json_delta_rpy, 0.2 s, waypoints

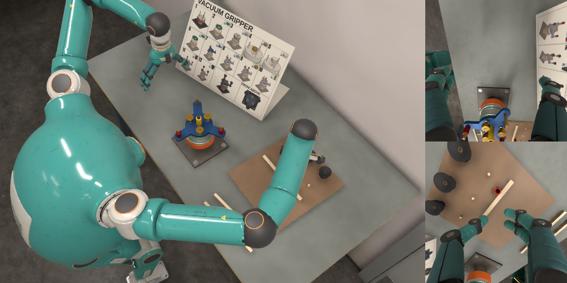R 562 -284 109, -1 0 -100, -70 -71 0, 26, tips 0 -22 145, 12 21 146, -12 21 146. L 384 218 164, -1 0 -100, 100 9 -1, 126, tips 0 84 140, 12 -83 141, -12 -83 141. Base. Camera 63 -672 1284, 25 44 -86, 87 -50 0

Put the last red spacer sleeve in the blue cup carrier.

{"right": {"position": {"x": 25.3, "y": -29.3, "z": -58.6}, "rotation": {"roll": -0.2, "pitch": -0.4, "yaw": 2.5}, "grip": 0.20, "thumb": {"thumb_x": 0.0, "thumb_y": -0.1, "thumb_z": 0.0}, "index": {"index_x": 0.0, "index_y": -0.3, "index_z": 0.0}, "middle": {"middle_x": 0.0, "middle_y": 0.1, "middle_z": -0.1}}, "left": {"position": {"x": 0.0, "y": -0.3, "z": 0.1}, "rotation": {"roll": 0.0, "pitch": -0.1, "yaw": -0.1}, "thumb": {"thumb_x": 0.0, "thumb_y": 1.0, "thumb_z": -0.7}, "index": {"index_x": 0.0, "index_y": 0.6, "index_z": 0.2}, "middle": {"middle_x": 0.0, "middle_y": 0.3, "middle_z": 0.4}}, "base": {"forward": 0.0, "left": 0.1, "turn_left": 0.0}}
